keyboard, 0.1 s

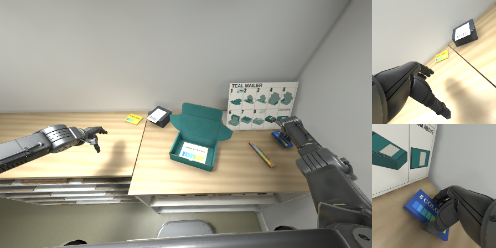R 592 625 443, 0 100 0, 95 0 30, 51, tips 13 7 105, 18 71 105, 3 71 105, -10 71 102, -23 74 92. L -396 488 331, -1 100 5, 11 5 -99, 81, tips 12 11 103, 17 -88 104, 3 -90 105, -11 -90 102, -23 -88 85. Base. Head -3 48. Camera 1511, 0 74 67, 100 0 0

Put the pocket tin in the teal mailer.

R> a2 r5 s1 x15 index 0 -1 0 middle 0 -2 0
